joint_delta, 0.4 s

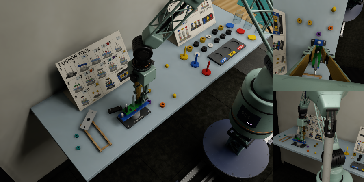R joints 36 33 110 0 37 -36, 602 -418 118, 0 0 -100, 0 100 0, 29. Torso joints 105. Base. Camera 1187 209 1197, -42 -48 -77, -75 66 0

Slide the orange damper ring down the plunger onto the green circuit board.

R500491495500513499501 B500500500
